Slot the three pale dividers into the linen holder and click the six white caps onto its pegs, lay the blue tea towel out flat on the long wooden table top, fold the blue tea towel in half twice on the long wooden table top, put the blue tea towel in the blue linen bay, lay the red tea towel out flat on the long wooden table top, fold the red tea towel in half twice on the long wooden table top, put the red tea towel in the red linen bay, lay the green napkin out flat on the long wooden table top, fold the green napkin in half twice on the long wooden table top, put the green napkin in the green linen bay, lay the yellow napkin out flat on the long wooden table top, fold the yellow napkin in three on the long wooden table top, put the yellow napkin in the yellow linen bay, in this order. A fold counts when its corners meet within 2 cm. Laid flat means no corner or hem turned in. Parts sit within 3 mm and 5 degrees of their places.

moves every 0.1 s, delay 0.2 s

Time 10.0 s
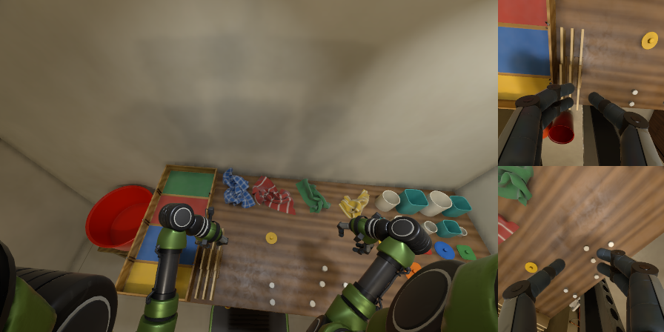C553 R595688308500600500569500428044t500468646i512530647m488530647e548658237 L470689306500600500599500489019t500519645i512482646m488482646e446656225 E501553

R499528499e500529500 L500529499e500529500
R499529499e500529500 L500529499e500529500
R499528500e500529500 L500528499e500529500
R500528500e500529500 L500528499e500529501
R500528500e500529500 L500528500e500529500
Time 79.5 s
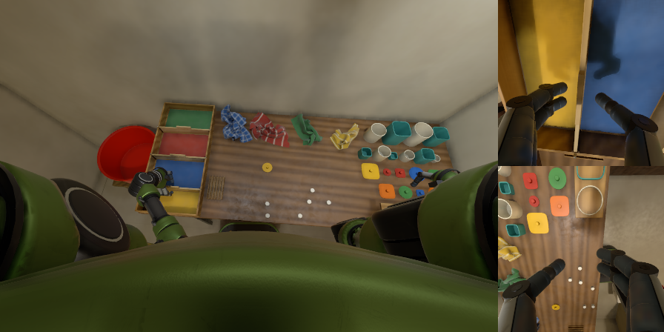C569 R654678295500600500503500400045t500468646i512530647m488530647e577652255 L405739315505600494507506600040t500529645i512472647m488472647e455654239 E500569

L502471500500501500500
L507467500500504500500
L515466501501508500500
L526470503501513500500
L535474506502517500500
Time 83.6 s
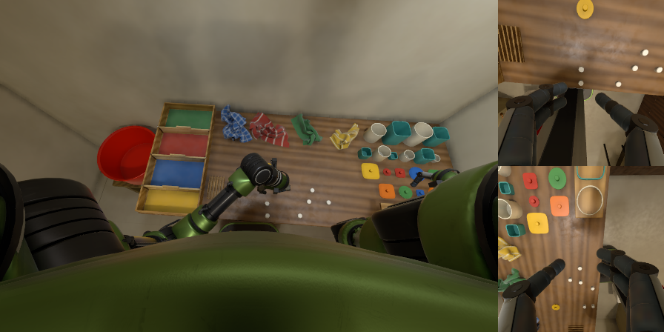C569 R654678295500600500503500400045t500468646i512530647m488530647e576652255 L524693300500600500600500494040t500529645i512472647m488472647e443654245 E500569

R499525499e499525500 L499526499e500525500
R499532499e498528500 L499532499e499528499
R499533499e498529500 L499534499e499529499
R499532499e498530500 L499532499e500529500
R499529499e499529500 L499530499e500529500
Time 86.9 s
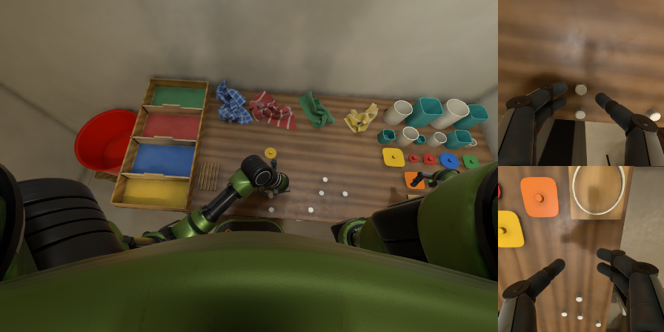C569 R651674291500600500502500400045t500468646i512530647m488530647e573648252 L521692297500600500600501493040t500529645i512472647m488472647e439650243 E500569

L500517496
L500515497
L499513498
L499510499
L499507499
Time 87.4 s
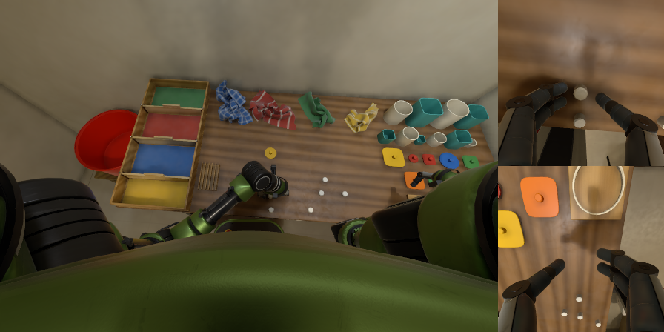C569 R651674291500600500502500400045t500468646i512530647m488530647e573648252 L521699295499600500600501493040t500529645i512472647m488472647e437650242 E500569

hold
hold
hold
hold
Lt500496500i500506500m500506500
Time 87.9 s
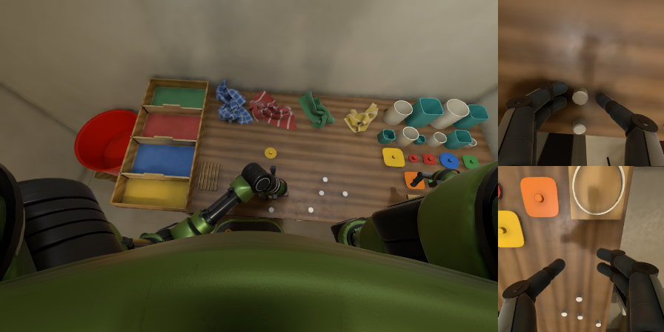C569 R651674291500600500502500400045t500468646i512530647m488530647e573648252 L521702295500600500600500493040t500529645i512472647m488472647e437650242 E500569

hold
Lt500495501
Lt500496501i500506500m500506500
Lt500495500i500506500m500506500
Lt500494500i500506500m500506500
Lt500494500i500506500m500506500
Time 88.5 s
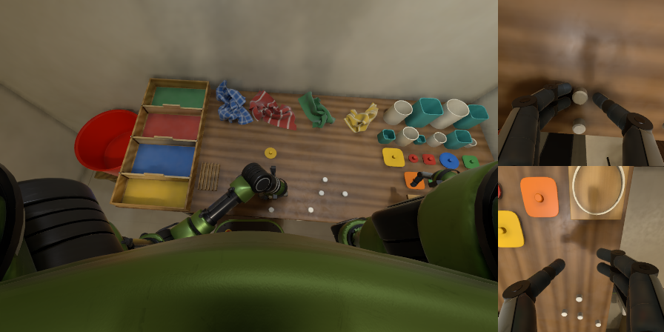C569 R651674291500600500502500400045t500468646i512530647m488530647e573648252 L522702295500600500600500493028t500524646i512479647m488479647e437650242 E500569

Lt500494500i500506500m500506500
Lt500494500i500506500m500506500
Lt500498500i500506500m500506500
Lt500494497i500505498m500504498
Lt500484493i500511495m500511495
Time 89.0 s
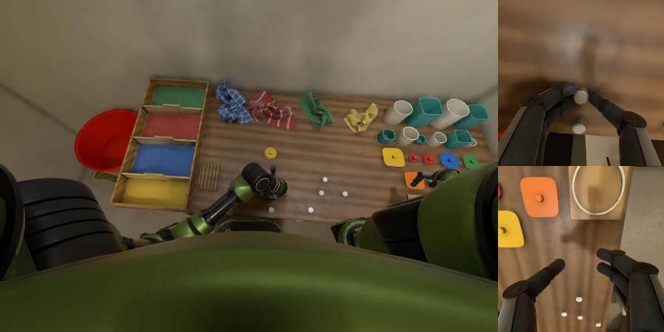C569 R651674291500600500502500400045t500468646i512530647m488530647e573648252 L522702295500600500600500493015t500518646i512486648m488486647e437650242 E500569

Lt500475487i500517491m500517491
Lt500474487i500519491m500519491
Lt500476488
Lt500477489i500520490
hold
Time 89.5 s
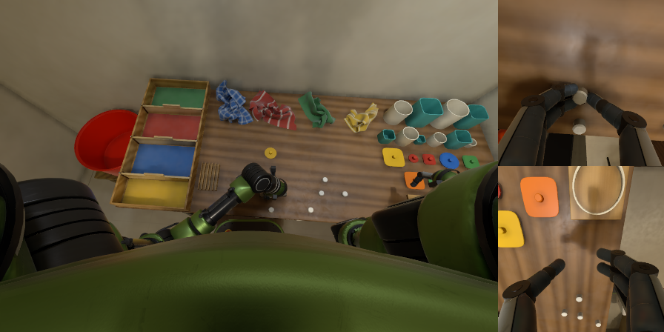C569 R651674291500600500502500400045t500468646i512530647m488530647e573648252 L521702295500600500600500493010t500515644i512487647m488488646e437650242 E500569

L499497499
L497493500
L494484500
L490474501
L485466503
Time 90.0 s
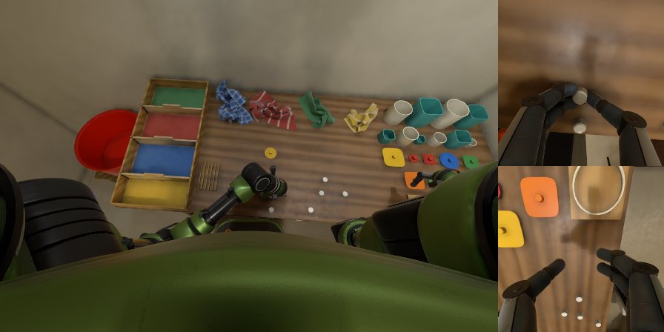C569 R651674291500600500502500400045t500468646i512530647m488530647e573648252 L521701295500600500600500493010t500515644i512488647m488488646e437650242 E500569

L481462505500499500500
L475463511500497500500
L466467519500494500500
L456473526500491500500
L446478531500489500500
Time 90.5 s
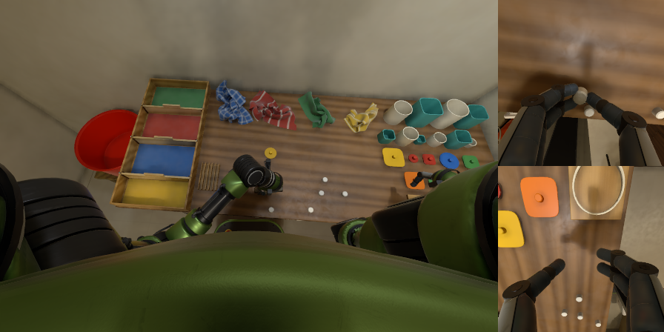C569 R651674291500600500502500400045t500468646i512530647m488530647e573648252 L515689297500600500600500495010t500515644i512487647m488488646e436650240 E500569

L440483534500487500500
L437486536500486501500
L437487538500486501500
L436487540500486501500
L436486541501486501500
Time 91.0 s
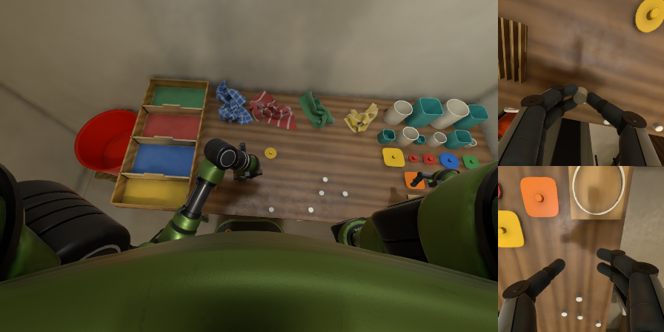C569 R651674291500600500502500400045t500468646i512530647m488530647e573648252 L494681310501600500599499511010t500515644i512487647m488488646e437650236 E500569

L435485541501485501500
L435486541500486501500
L434487541500486501500
L434490542500487501500
L435493544500488501500
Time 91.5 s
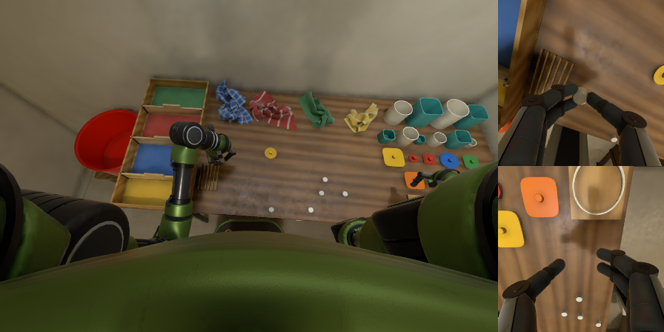C569 R651674291500600500502500400045t500468646i512530647m488530647e573648252 L470675326501600500596499529010t500515644i512487647m488489646e442650240 E500569

L436496545500489501500
L437498546500489501500t500478490i500521490
L437499546501489501500
L437500545501489501500
L437500545501490501500
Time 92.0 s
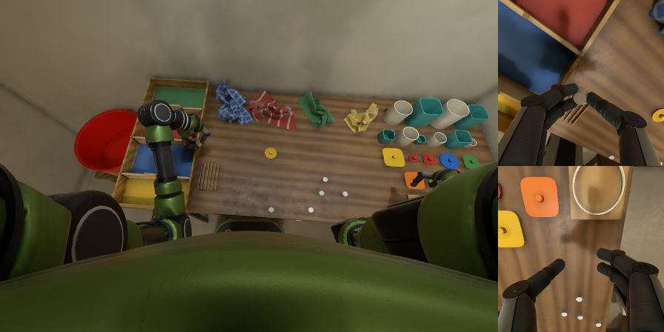C569 R651674291500600500502500400045t500468646i512530647m488530647e573648252 L446673343501600499590499544010t500515644i512488647m488489646e442650255 E500569

L438500544501490501500
L439500544500490501500
L439500544500490501500
L439499545501490501500
L437499546501490501500
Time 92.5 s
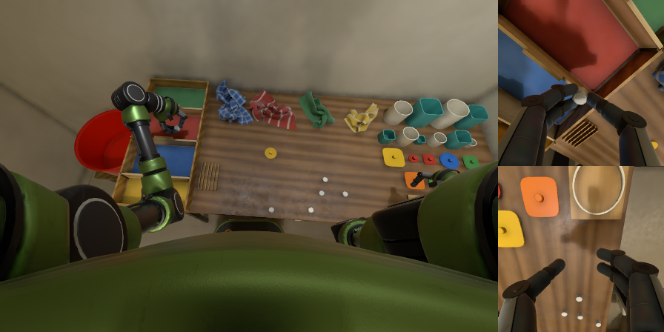C569 R651674291500600500502500400045t500468646i512530647m488530647e573648251 L422674361501600500583500556010t500515644i512488647m488489646e435646272 E500569

L437499546501489500500
L438498545501489500500
L439498545501489500500
L439499546501490501500
L441500546501490501500
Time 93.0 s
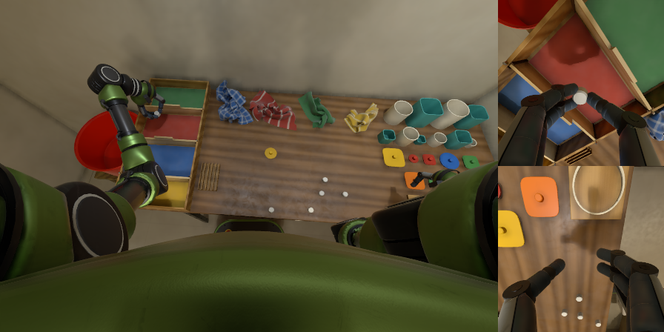C569 R651674291500600500502500400045t500468646i512530647m488530647e573648251 L399674379501600500574500567010t500515644i512488647m488489646e423637289 E500569

L443500544501491501500
L450500537501492501500
L460500528501493501500
L473500519
L485499510t500479491i500522489m500518491
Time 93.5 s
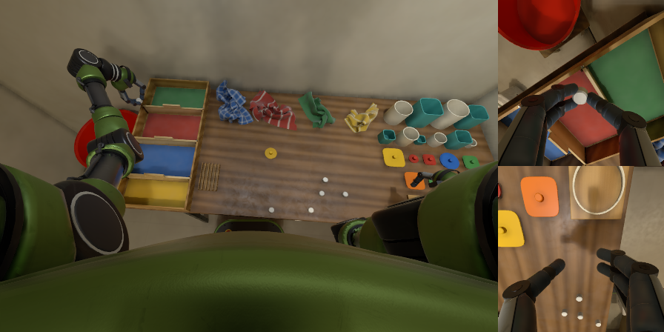C569 R651674290500600500502500400045t500468646i512530647m488530647e573648251 L377674395501600500566500576010t500515644i512488647m488489646e409620306 E500569

hold
hold
hold
hold
hold
hold
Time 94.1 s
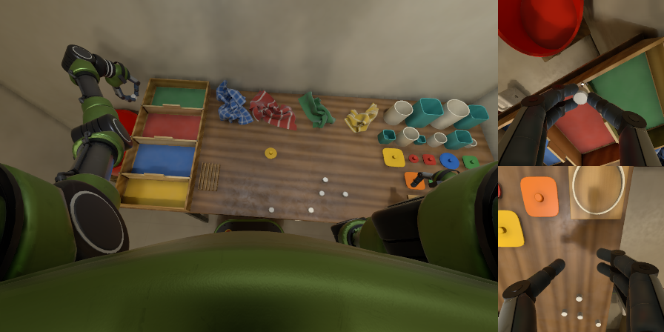C569 R651674290500600500502500400045t500468646i512530647m488530647e573648251 L371674399500600500563500578010t500516645i512488646m488490646e404612311 E500569

L501499499
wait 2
L501501499
L501503499
L502507500500500501500
L502510500
L503514500499500502500
L503516499499499503500
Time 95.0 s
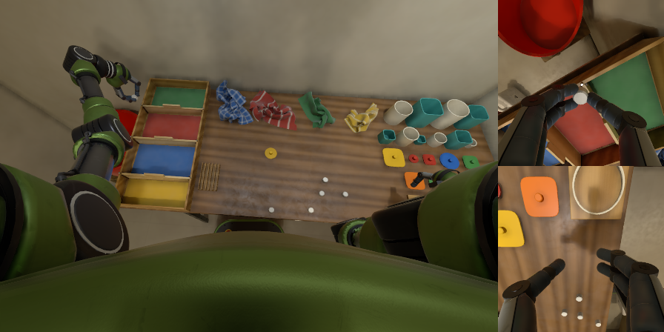C569 R651674290500600500502500400045t500468646i512530647m488530647e573648251 L372675399500600500563500578010t500516645i512488646m488490646e405612311 E500569

L503517499
L502516499500500503500
L501513499500500502500
L501509499
hold
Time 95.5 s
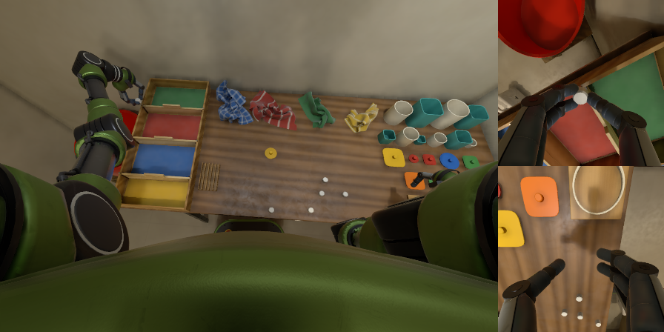C569 R651674290500600500502500400045t500468646i512530647m488530647e573648251 L373682400497600499563503578010t500516645i512488646m488490646e406612312 E500569

hold
hold
L500499499
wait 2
L500500499
hold
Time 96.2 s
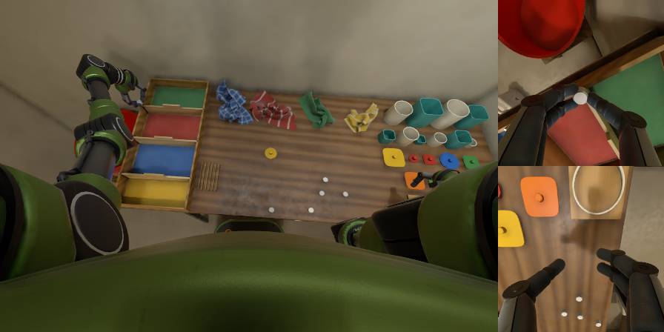C569 R651674290500600500502500400045t500468646i512530647m488530647e573648251 L373684400496600499563503578010t500516645i512488646m488490646e406612312 E500569

L500501498
L500503498
L500504498
L500505498
L500504499
L500504499
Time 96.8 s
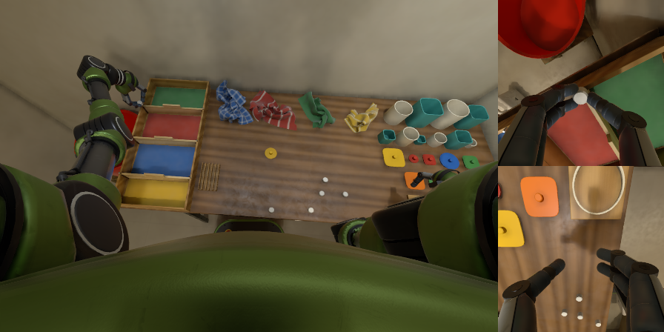C569 R651674290500600500502500400045t500468646i512530647m488530647e573648251 L373685399496600499563503578010t500516645i512488646m488490646e406612312 E500569

L500504499
L500504499
hold
L500502499
hold
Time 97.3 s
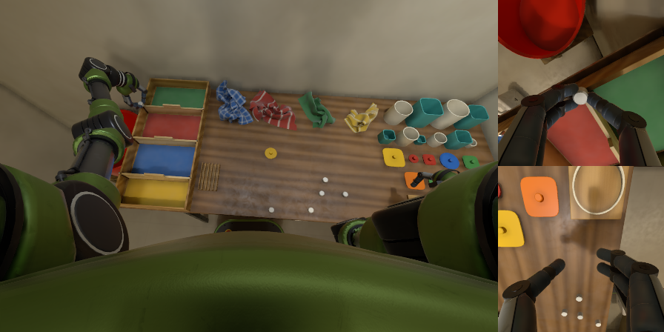C569 R651674290500600500502500400045t500468646i512530647m488530647e573648251 L373687400496600499563503578010t500516645i512488646m488490646e405610313 E500569

hold
Li500522488m500516492
hold
hold
hold
L501502499
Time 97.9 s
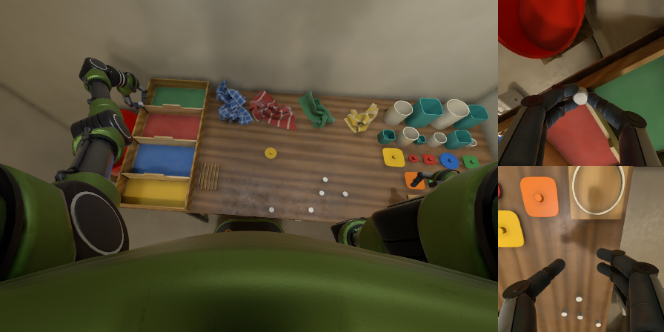C569 R651674291500600500502500400045t500468646i512530647m488530647e573648251 L372687400496600499563503578010t500516645i512488646m488490645e405610313 E500569

L501504499
L501505499
L501506499
L501507499
hold
L501507499
hold
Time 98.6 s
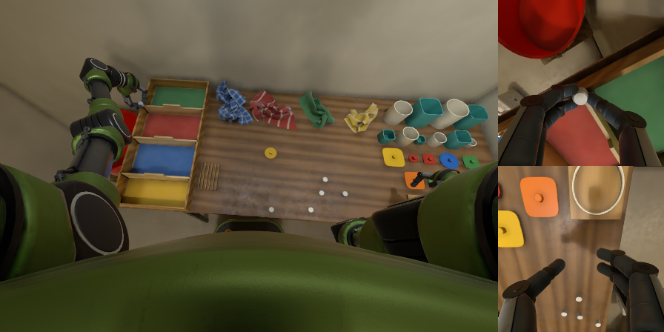C569 R651674291500600500502500400045t500468646i512530647m488530647e573648252 L372688400495600499563503578010t500515644i512488646m488489645e405609314 E500569

hold
hold
L501506499
L500504499
L500502499
L500499499
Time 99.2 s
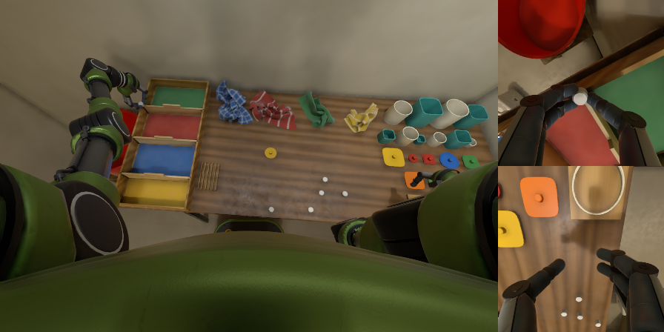C569 R651674291500600500502500400045t500468646i512530647m488530647e573648252 L372688401495600499563503578010t500515644i512488646m488489645e405609315 E500569

L500497499
L500494499
L500493499
hold
L501493499
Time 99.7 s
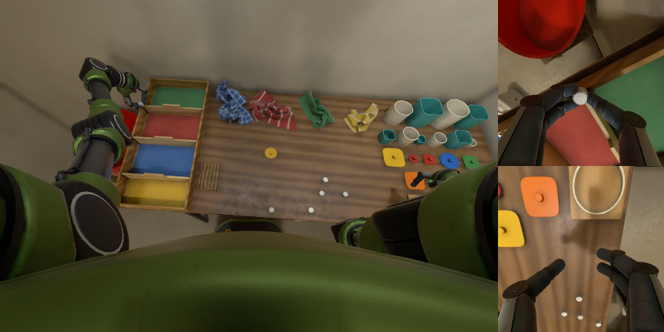C569 R651674291500600500502500400045t500468646i512530647m488530647e574648251 L373687400496600499563504578010t500515645i512488646m488489645e405610313 E500569

L501494499
hold
hold
hold
hold
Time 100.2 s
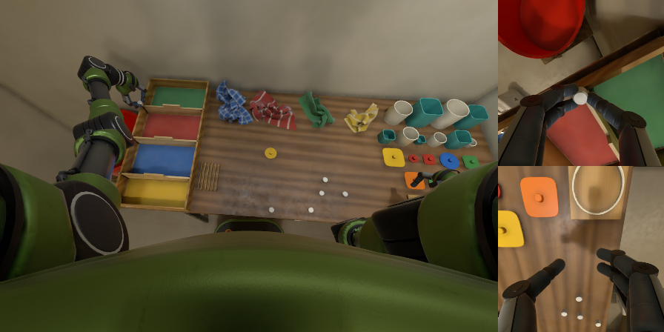C569 R651674291500600500502500400045t500468646i512530647m488530647e573648251 L373686400495600499563503578010t500515645i512488646m488489645e406611313 E500569

hold
L500499497
Lm500516494
hold
hold
hold
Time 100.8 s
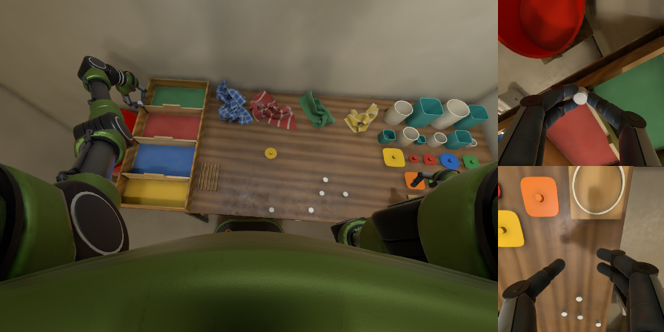C569 R651674290500600500502500400045t500468646i512530647m488530647e573648251 L373686399496600499563503578010t500515645i512488646m488489645e406611312 E500569

hold
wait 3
L500501498
L500503498
L500504498
L500503498
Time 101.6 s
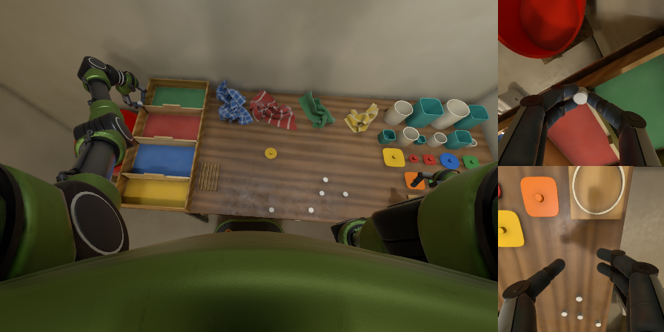C569 R651674290500600500502500400045t500468646i512530647m488530647e573648251 L373686399496600499563503578010t500516645i512488646m488490646e406612312 E500569

L500502498
hold
hold
hold
Lt500489496i500512495m500508497
Lt500499500i500501500m500501500
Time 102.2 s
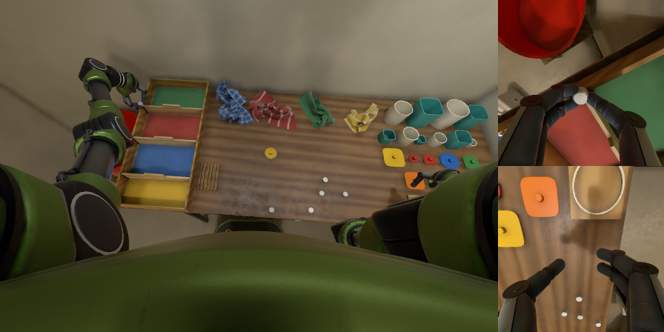C569 R651674290500600500502500400045t500468646i512530647m488530647e573648251 L373687399496600499563503578010t500516645i512488646m488490646e406611312 E500569

Lt500501500i500499500m500498500
Lt500502500i500497500m500497500
Lt500503500i500496500m500496500
Lt500506500i500493500m500490500
Lt500506500i500492500m500490500
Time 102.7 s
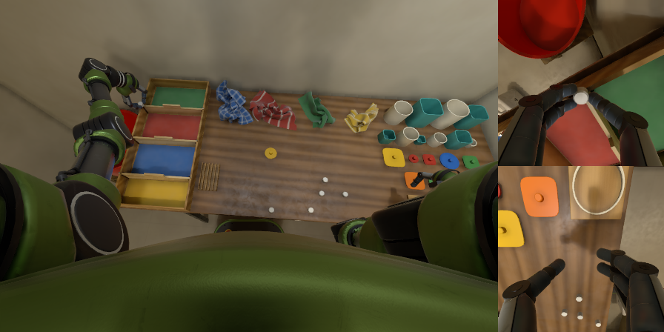C569 R651674290500600500502500400045t500468646i512530647m488530647e573648251 L373687399496600499563503578015t500519645i512486646m488488646e405611312 E500569

Lt500503500i500495501m500490501
Lm500492501
Lt500499500
hold
hold
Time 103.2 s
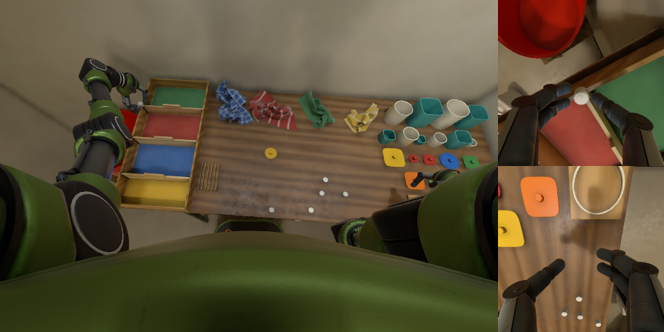C569 R651674290500600500502500400045t500468646i512530647m488530647e573648251 L373687399496600499563503578029t500524645i512478647m488477646e406611312 E500569

hold
L501497499m500500501
L501494499
L501490499m500502500
L500486498m500503499
L500486498
L500488498m500502500
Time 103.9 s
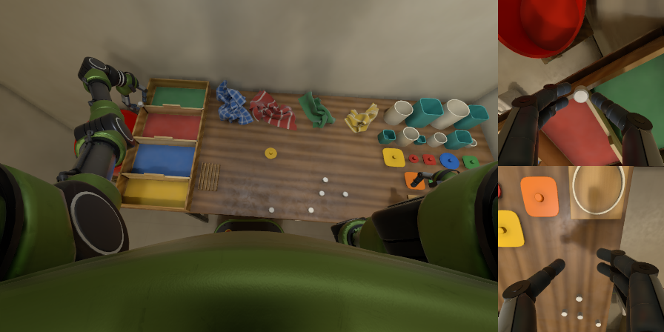C569 R651674290500600500502500400045t500468646i512530647m488530647e574648251 L373686399496600499563503578029t500523645i512478647m488476647e406612312 E500569

L501492499
hold
hold
hold
hold
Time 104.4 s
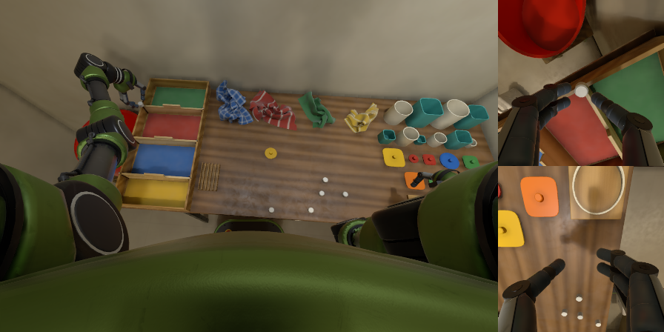C569 R651674290500600500502500400045t500468646i512530647m488530647e573648251 L373682399496600499563503578028t500523645i512478647m488478647e406613311 E500569

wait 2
Lt500495500i500506500m500505500
hold
Li500506500m500505500
Lt500495500i500506500m500505500
Lt500495500i500506500m500505500
Li500506500m500505500
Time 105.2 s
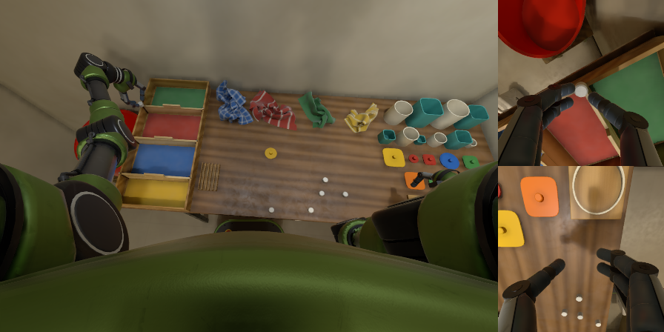C569 R651674290500600500502500400045t500468646i512530647m488530647e573648251 L373682399496600499563503578018t500518645i512484647m488483647e406613311 E500569

Lt500495500i500506499m500506500
Lt500495500i500506499m500506499
Lt500495500i500506500m500506500
Lt500495500m500505500
Lt500495500i500503500m500504500
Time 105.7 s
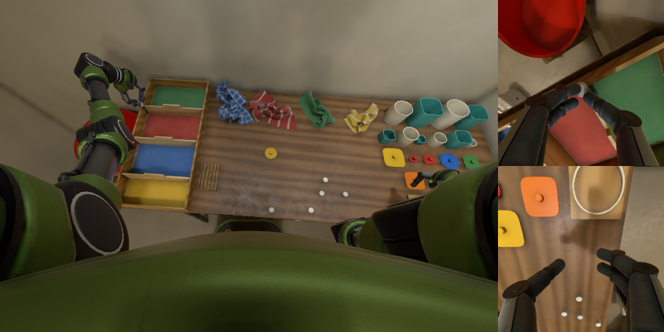C569 R651674290500600500502500400045t500468646i512530647m488530647e573648251 L373682399496600499563503578002t500511645i512492646m488491647e406613311 E500569

Lt500497499i500503499m500502499
Lt500490495i500509496m500508496
Lt500482490i500515492m500515493
Lt500478487i500519490m500518491
hold
Li500516491
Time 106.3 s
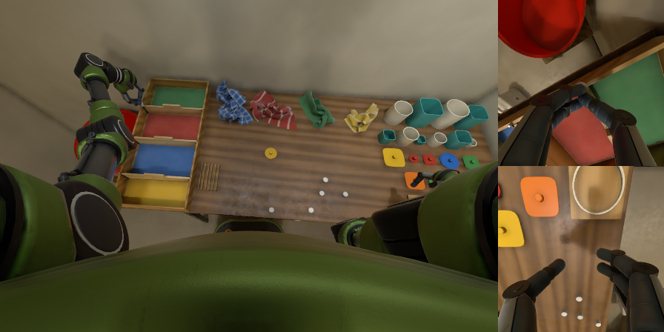C569 R651674290500600500502500400045t500468646i512530647m488530647e573648251 L373682399496600499563503578000t500504644i512498646m488497645e406613311 E500569

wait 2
L500500498
L499501499
L500503499
L500505499
L500507499
L500507499
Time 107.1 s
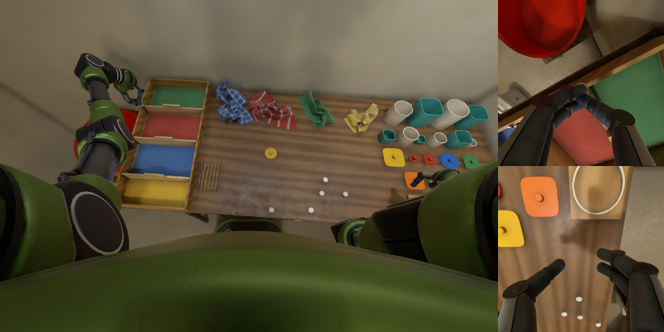C569 R651674290500600500502500400045t500468646i512530647m488530647e573648251 L373683399496600499563503578000t500502643i512499645m488499645e406613311 E500569

L500509498t500482489
L500511499
L500513499
hold
L500514499
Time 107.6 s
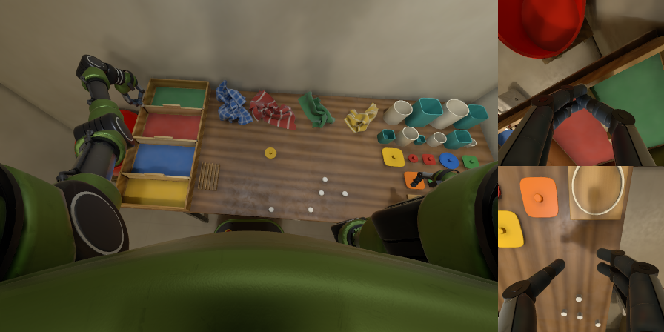C569 R651674291500600500502500400045t500468646i512530647m488530647e573648252 L372684400495600500563503578000t500502642i512500645m488499644e405612313 E500569

hold
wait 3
L500512499
L500511499
L500508499
L501504499
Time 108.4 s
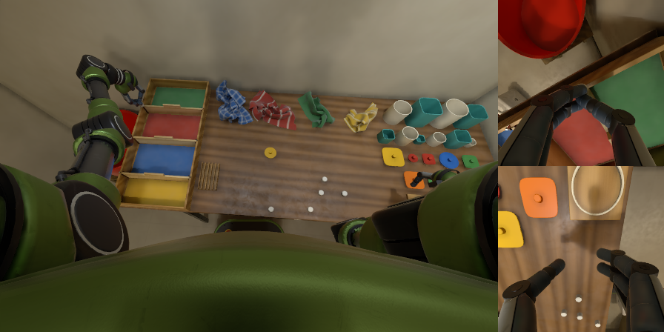C569 R651674291500600500502500400045t500468646i512530647m488530647e573648253 L372684401495600500563503578000t500501642i512500644m488499644e405611314 E500569

L501501499
L501498499
L500496499
L500496499
L500496499
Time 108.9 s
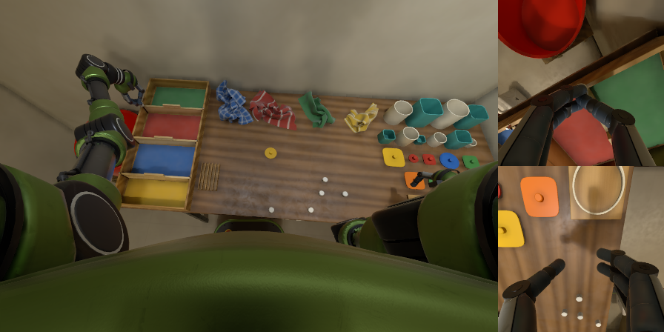C569 R651674291500600500502500400045t500468646i512530647m488530647e573648252 L373684400495600499563504578000t500501642i512499645m488499644e406612312 E500569

hold
hold
hold
L500499499
hold
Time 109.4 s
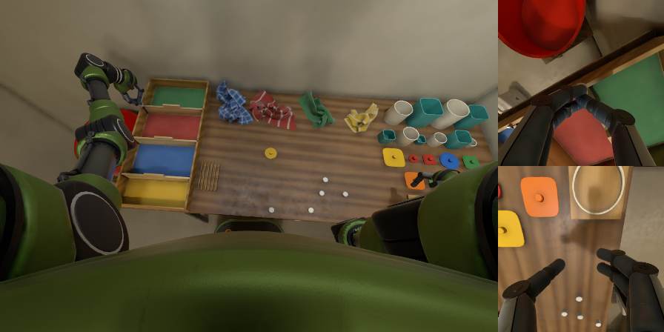C569 R651674290500600500502500400045t500468646i512530647m488530647e573648251 L373683399496600499563503578000t500501642i512499645m488499645e406613311 E500569

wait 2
Lt500486491i500512493m500512493
Lt500500498i500499498m500499498
Lt500517502i500486501m500485501
Lt500519503i500480502m500481502
Lt500519503i500481502
Lm500489501
Lt500505501
